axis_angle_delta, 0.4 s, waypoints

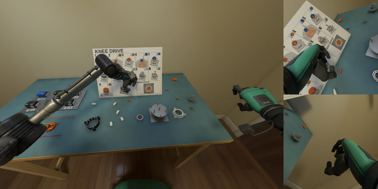R 454 -438 132, 62 -33 -71, 79 22 57, 22, tips 17 21 107, 17 73 108, 6 44 75, -10 40 66, -22 39 59. L 556 65 106, 5 -2 -100, -86 50 -5, 15, tips 17 -26 107, 17 -68 108, 6 -44 74, -10 -40 66, -22 -39 60. Base. Head 1 36. Camera 142 1 450, 73 1 -68, 1 -100 0

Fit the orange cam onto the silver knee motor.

right position: 0.0 0.0 0.0; thumb: 0.0 0.0 0.0; index: 0.0 0.0 0.0; middle: 0.0 0.0 0.0; ring: 0.0 0.0 0.0; little: 0.0 0.0 0.0
left position: 0.0 0.0 0.0; gripper: 1.5; thumb: 0.0 0.0 0.0; index: 0.0 0.1 0.0; middle: 0.0 0.0 0.0; ring: 0.0 0.0 0.0; little: 0.0 0.0 0.0
base: 2.6 6.9 -10.8
